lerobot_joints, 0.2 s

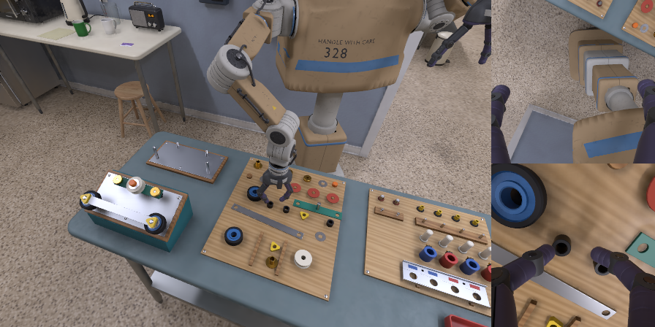R joints 85 33 -122 91 -55 -5 58, 379 -288 924, 0 0 -100, 0 100 0, 36, tips 0 -27 146, 0 26 146. L joints 148 27 -102 115 -84 53 -95, 282 201 1341, 0 0 -100, 0 -100 0, 126, tips 0 75 146, 0 -74 147. Torso joints 669. Base. Camera 915 -449 1653, -70 8 -71, 11 99 0
{"right_j1.pos": 85.4, "right_j2.pos": 32.7, "right_j3.pos": -122.4, "right_j4.pos": 90.8, "right_j5.pos": -54.9, "right_j6.pos": -4.8, "right_j7.pos": 57.9, "right_grip.pos": 28, "right_thumb_x.pos": 0.0, "right_thumb_y.pos": -26.8, "right_thumb_z.pos": 146.1, "right_index_x.pos": 0.0, "right_index_y.pos": 25.7, "right_index_z.pos": 146.1, "left_j1.pos": 148.1, "left_j2.pos": 27.4, "left_j3.pos": -101.7, "left_j4.pos": 114.6, "left_j5.pos": -83.8, "left_j6.pos": 52.9, "left_j7.pos": -95.2, "left_grip.pos": 100, "left_thumb_x.pos": 0.0, "left_thumb_y.pos": 74.6, "left_thumb_z.pos": 146.0, "left_index_x.pos": 0.0, "left_index_y.pos": -74.0, "left_index_z.pos": 146.6, "t1.pos": 669.2, "forward.pos": 0.0, "left.pos": 0.0, "turn_left.pos": 0.0}

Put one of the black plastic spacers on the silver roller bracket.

{"right_j1.pos": 86.3, "right_j2.pos": 33.6, "right_j3.pos": -122.2, "right_j4.pos": 91.7, "right_j5.pos": -55.7, "right_j6.pos": -4.4, "right_j7.pos": 57.8, "right_grip.pos": 29, "right_thumb_x.pos": 0.0, "right_thumb_y.pos": -27.4, "right_thumb_z.pos": 145.9, "right_index_x.pos": 0.0, "right_index_y.pos": 25.9, "right_index_z.pos": 146.1, "left_j1.pos": 148.1, "left_j2.pos": 27.4, "left_j3.pos": -101.7, "left_j4.pos": 114.6, "left_j5.pos": -83.8, "left_j6.pos": 52.9, "left_j7.pos": -95.2, "left_grip.pos": 100, "left_thumb_x.pos": 0.0, "left_thumb_y.pos": 74.6, "left_thumb_z.pos": 146.0, "left_index_x.pos": 0.0, "left_index_y.pos": -74.0, "left_index_z.pos": 146.6, "t1.pos": 669.2, "forward.pos": 0.0, "left.pos": 0.0, "turn_left.pos": 0.0}
